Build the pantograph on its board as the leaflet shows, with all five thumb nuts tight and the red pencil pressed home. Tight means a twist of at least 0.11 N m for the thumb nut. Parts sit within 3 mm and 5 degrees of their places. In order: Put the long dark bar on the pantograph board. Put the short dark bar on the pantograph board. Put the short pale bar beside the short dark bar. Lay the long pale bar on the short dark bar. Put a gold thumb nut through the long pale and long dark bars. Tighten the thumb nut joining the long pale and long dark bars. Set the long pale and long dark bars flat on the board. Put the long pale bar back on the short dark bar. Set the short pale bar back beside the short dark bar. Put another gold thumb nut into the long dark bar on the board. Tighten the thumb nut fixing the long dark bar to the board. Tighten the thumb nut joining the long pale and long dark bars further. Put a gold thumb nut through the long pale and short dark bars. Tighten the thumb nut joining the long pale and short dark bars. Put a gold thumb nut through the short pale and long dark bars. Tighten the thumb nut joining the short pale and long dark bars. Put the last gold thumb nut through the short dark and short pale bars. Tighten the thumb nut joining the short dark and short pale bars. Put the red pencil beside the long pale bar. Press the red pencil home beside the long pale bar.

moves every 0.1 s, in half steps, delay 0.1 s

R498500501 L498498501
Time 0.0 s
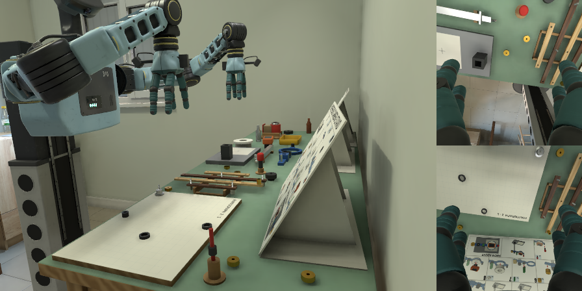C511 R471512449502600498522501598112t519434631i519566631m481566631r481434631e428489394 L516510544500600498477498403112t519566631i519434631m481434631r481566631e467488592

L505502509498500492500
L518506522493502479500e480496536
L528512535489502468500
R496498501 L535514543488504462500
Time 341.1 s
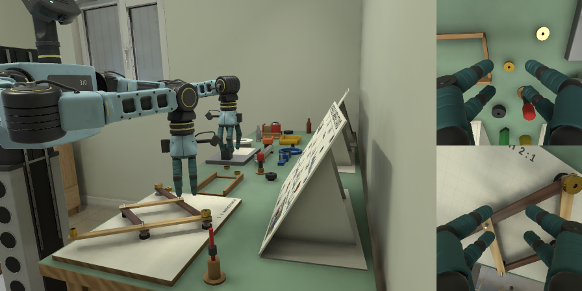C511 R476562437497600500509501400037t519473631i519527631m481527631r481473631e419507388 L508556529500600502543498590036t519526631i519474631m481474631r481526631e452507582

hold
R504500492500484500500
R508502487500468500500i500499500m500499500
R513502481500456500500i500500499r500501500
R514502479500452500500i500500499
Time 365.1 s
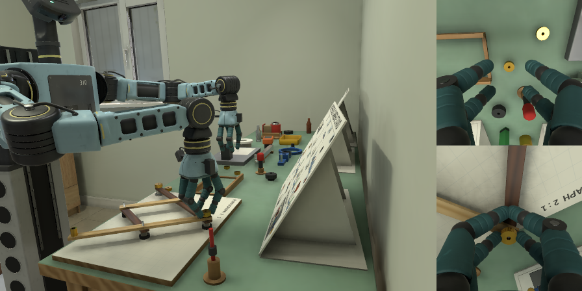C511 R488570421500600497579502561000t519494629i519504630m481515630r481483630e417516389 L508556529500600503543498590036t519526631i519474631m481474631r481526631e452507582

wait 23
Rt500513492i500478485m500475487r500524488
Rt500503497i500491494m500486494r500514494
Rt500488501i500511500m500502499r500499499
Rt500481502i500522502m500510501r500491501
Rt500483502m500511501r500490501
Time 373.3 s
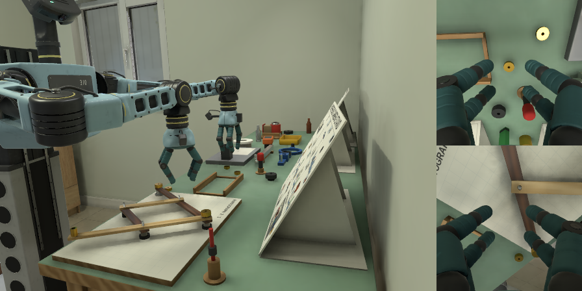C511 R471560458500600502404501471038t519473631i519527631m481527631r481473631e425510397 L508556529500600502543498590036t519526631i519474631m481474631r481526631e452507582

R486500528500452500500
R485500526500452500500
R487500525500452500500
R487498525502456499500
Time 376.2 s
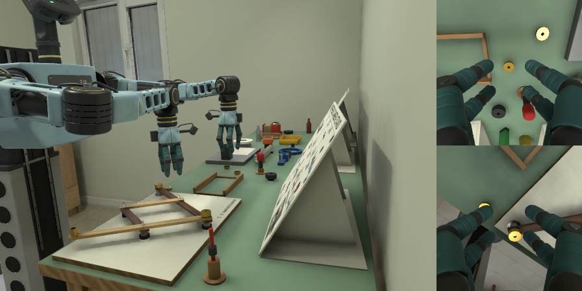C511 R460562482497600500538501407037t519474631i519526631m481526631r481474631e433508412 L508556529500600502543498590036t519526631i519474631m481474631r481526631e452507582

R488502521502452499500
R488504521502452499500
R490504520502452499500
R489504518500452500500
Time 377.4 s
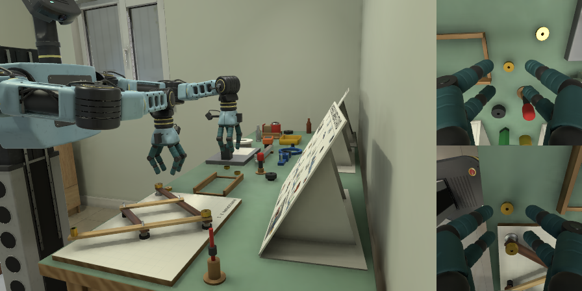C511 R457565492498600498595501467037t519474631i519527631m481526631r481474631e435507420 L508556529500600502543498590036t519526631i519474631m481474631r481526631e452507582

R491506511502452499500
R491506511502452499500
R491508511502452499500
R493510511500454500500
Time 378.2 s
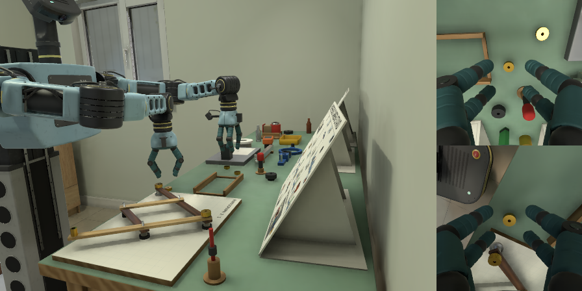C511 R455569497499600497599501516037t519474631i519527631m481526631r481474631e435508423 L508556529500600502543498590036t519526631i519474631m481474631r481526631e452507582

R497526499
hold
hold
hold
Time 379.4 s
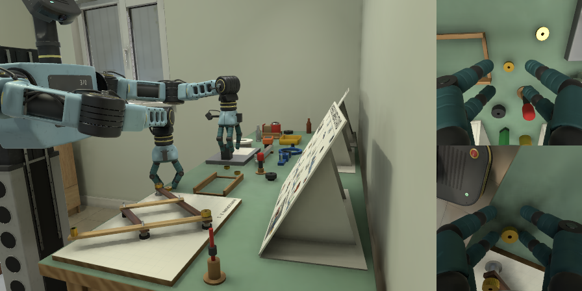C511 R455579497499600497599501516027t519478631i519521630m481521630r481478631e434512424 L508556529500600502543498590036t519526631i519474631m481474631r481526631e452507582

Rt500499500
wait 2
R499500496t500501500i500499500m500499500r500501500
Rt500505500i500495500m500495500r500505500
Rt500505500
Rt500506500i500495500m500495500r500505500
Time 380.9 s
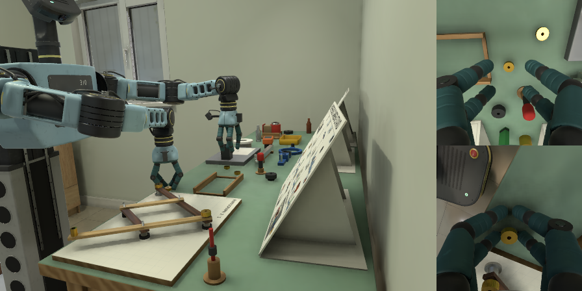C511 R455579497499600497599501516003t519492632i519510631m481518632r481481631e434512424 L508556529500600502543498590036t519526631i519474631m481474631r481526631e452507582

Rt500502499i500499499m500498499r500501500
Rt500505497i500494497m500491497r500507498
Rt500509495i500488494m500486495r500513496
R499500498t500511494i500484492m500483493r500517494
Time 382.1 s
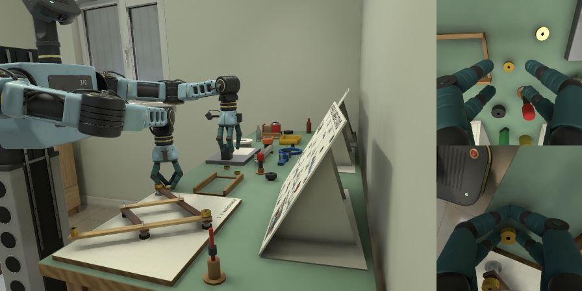C511 R456579497499600497599501516000t519496630i519507630m481515630r481482631e434512424 L508556529500600502543498590036t519526631i519474631m481474631r481526631e452507582

R499476496
hold
R497492499
hold
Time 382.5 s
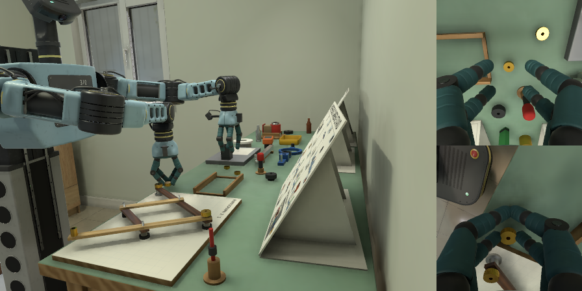C511 R456575496499600498599501516000t519496630i519507630m481515630r481482631e435510423 L508556529500600502543498590036t519526631i519474631m481474631r481526631e452507582

hold
R497478499
R499456496
R499438485500498500500
R500436473e498478475
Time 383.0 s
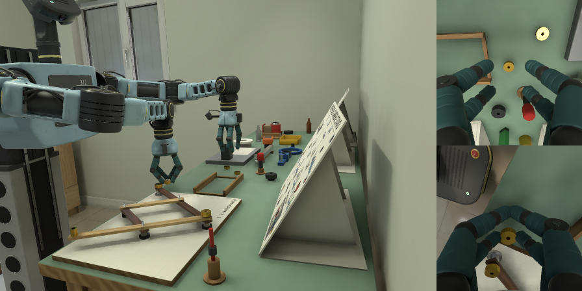C511 R456572496499600498599501516000t519496630i519507630m481515630r481482631e435509423 L508556529500600502543498590036t519526631i519474631m481474631r481526631e452507582

R498450461
R498466454500498500500
R497480453
R498484448498496501500
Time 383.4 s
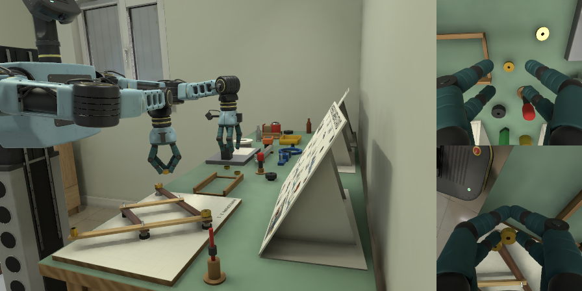C511 R456563491500600498599501517000t519496630i519507630m481515630r481482631e434506418 L508556529500600502543498590036t519526631i519474631m481474631r481526631e452506582

R497490438
R496494423498496501500
R495498413500496500500
R496498409500494500500
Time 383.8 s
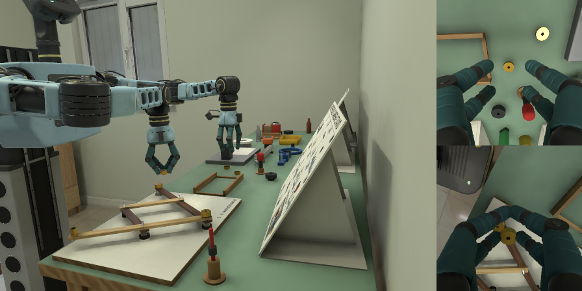C511 R456562481500600497598501519000t519496630i519507630m481515630r481482631e432505409 L508556529500600502543498590036t519526631i519474631m481474631r481526631e452506582

R496498411
R495496413499496503500m500485494
R496498415499496503500
R496500415498494501500
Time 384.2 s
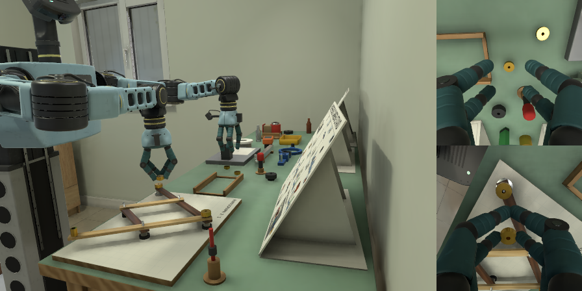C511 R456561468500600498598500521000t519496630i519507630m481515630r481482631e425504396 L508556529500600502543498590036t519526631i519474631m481474631r481526631e452506582

R498502415
R498502415498496501500
R496500415498496501500
R495500413500494500500
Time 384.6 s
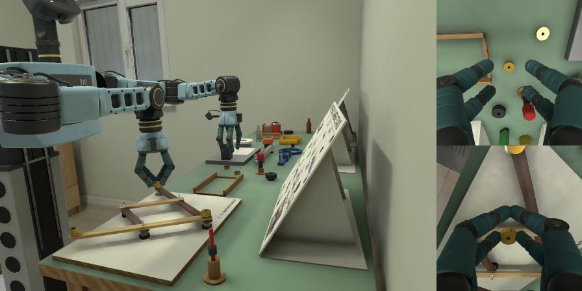C511 R456561452500600497597501524000t519496630i519507630m481515630r481482631e417503386 L508556529500600502543498590036t519526631i519474631m481474631r481526631e452506582

R495498413
R497498413500496500500
R496498415498496501500
R496500417498496501500
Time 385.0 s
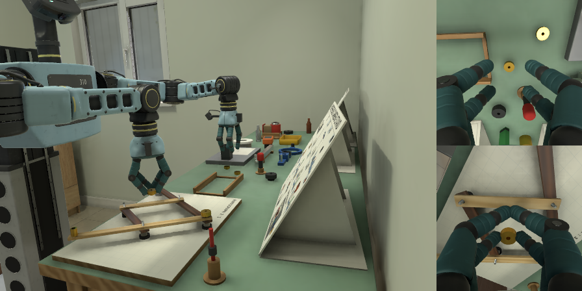C511 R456561438500600498596501527000t519496630i519507630m481515630r481482631e407503377 L508556529500600502543498590036t519526631i519474631m481474631r481526631e452506582

R495502426498496501500
R496502436498496501500
R496502442
R495502445498496501500
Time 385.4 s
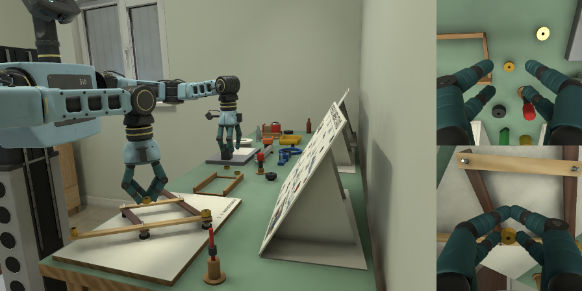C511 R456562425500600498595501530000t519496630i519507630m481515630r481482631e399502372 L508556529500600502543498590036t519526631i519474631m481474631r481526631e452506582

R494506449
R495508458
R497508472
hold
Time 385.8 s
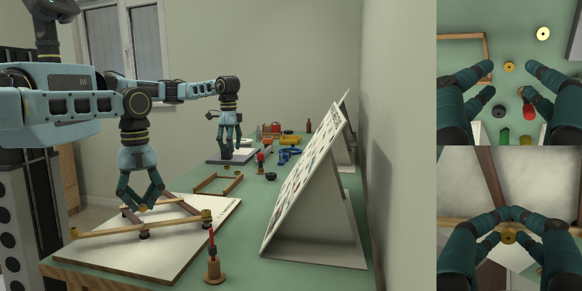C511 R455563416499600497595501531000t519496630i519507630m481515630r481482631e393502370 L508556529500600502543498590036t519526631i519474631m481474631r481526631e452506582

hold
hold
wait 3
R499498503
hold
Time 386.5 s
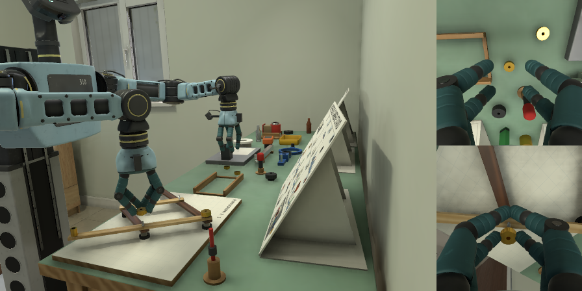C511 R455563414499600497595502531000t519496630i519507630m481515630r481482631e393502369 L508556529500600503543498590036t519526631i519474631m481474631r481526631e452506582

hold
hold
R497502499
R499508498
R499512496
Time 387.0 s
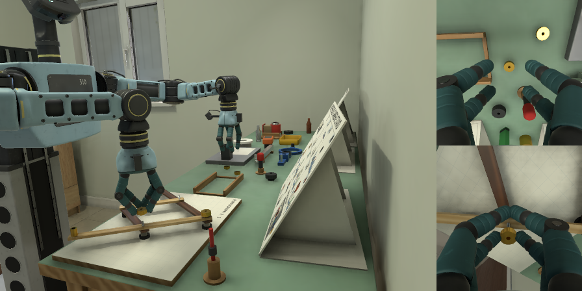C511 R455563414499600497595502531000t519496630i519507630m481515630r481482631e393502369 L508556529500600503543498590036t519526631i519474631m481474631r481526631e452506582

R499512498
R497512499
R496512501
hold
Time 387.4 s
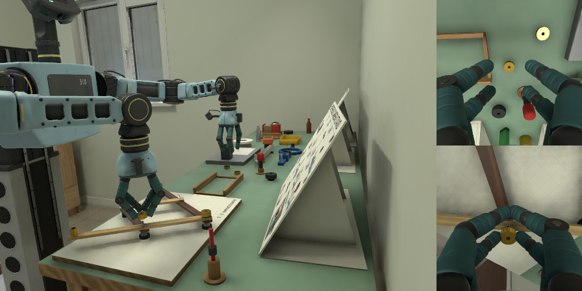C511 R456566414499600497595502531000t519496630i519507630m481515630r481482631e393503369 L508556529500600503543498590036t519526631i519474631m481474631r481526631e452506582

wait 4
R500500500
R500502500
hold
R498502501
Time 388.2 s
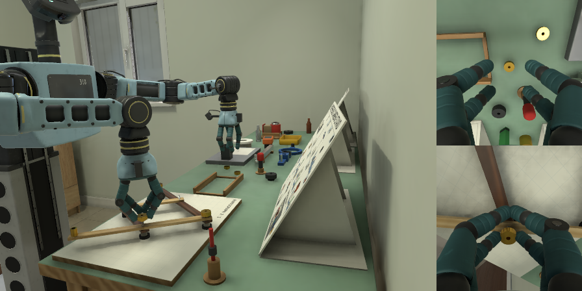C511 R455567414499600497595502531000t519496630i519507630m481515630r481482631e393503369 L508556529500600503543498590036t519526631i519474631m481474631r481526631e452506582

R496502501
hold
hold
hold
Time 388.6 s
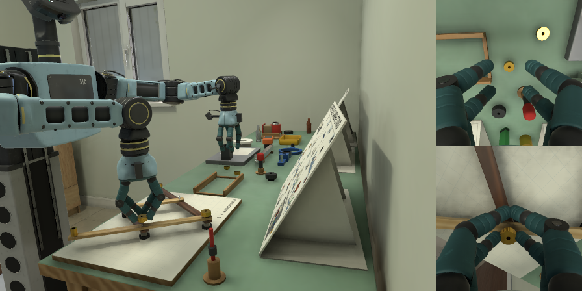C511 R455567414499600497595502531000t519496630i519507630m481515630r481482631e393503369 L508556529500600503543498590036t519526631i519474631m481474631r481526631e452506582

R498500501
hold
R498502501
R498502501
R500504500
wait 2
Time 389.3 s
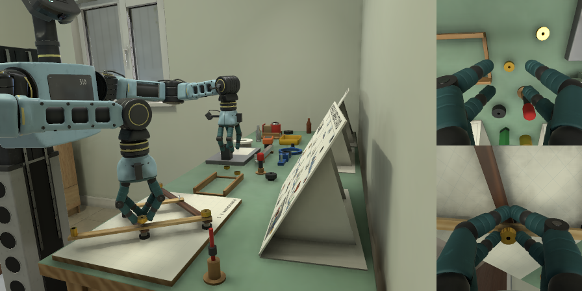C511 R455568414499600497595502531000t519496630i519507630m481515630r481482631e393503369 L508556529500600503543498590036t519526631i519474631m481474631r481526631e452506582

R498500501
hold
hold
R498500501
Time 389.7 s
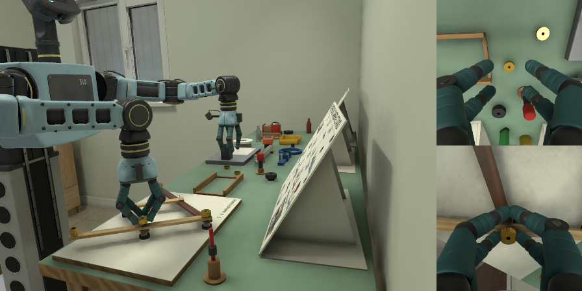C511 R455568414499600497595502531000t519496630i519507630m481515630r481482631e393504369 L508556529500600503543498590036t519526631i519474631m481474631r481526631e452506582

R498502501
hold
R498504501
hold
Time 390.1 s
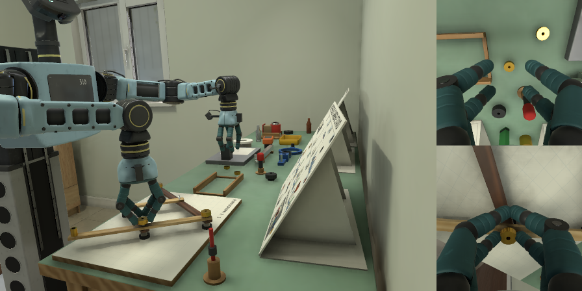C511 R455569414499600497595502531000t519496630i519507630m481515630r481482631e393504370 L508556529500600503543498590036t519526631i519474631m481474631r481526631e452506582

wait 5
R498502501
hold
hold
R501500502500516500500
R503500501500532500500
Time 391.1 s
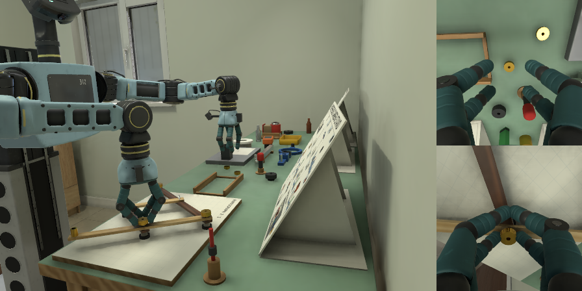C511 R455569414499600497595502531000t519496630i519507630m481515630r481482630e393504370 L508556529500600503543498590036t519526631i519474631m481474631r481526631e452506582

R505500503502544499500
R504500501502548499500
R504500501500548500500
R506500500500548500500
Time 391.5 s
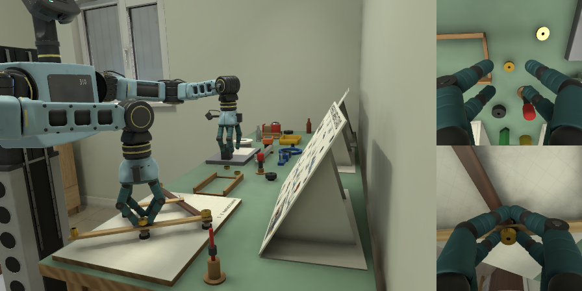C511 R456569414499600497599501511000t519496630i519507630m481515630r481482630e394504370 L508556529500600503543498590036t519526631i519474631m481474631r481526631e452506582

R506500500500548500500
R506500500500550500500
R506500498500550500500
R506500498500550500500
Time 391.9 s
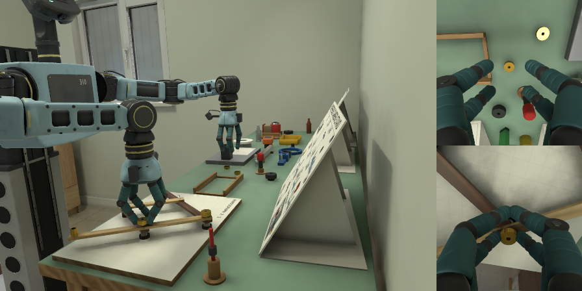C511 R457569413498600497598502482000t519496630i519507630m481515630r481482630e395505370 L508556529500600503543498590036t519526631i519474631m481474631r481526631e452506582

R505500496499548498500
R505500496499548498500e504496501
R505500496499548498500
R505500496500550500500
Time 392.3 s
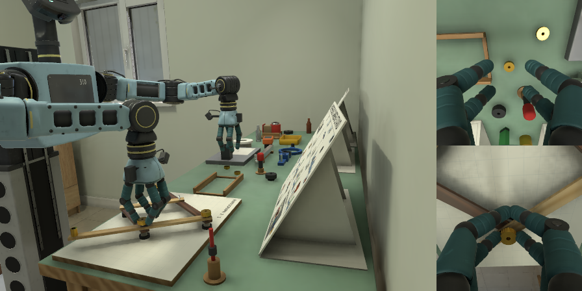C511 R458569413497600498591502458000t519496630i519507630m481515630r481482630e395505371 L508556529500600503543498590036t519526631i519474631m481474631r481526631e452506582

R504502494500550500500
R504502494500548500500
R504500494500548500500
R503500495499548498500
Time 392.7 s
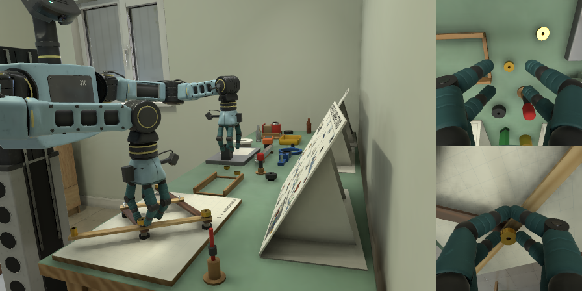C511 R459569412497600499573502431000t519496630i519507630m481515630r481482630e396505371 L508556529500600503543498590036t519526631i519474631m481474631r481526631e452507582

R502500493499548498500
R502500493499548498500
R502500493502548499500
R501500491502550499500
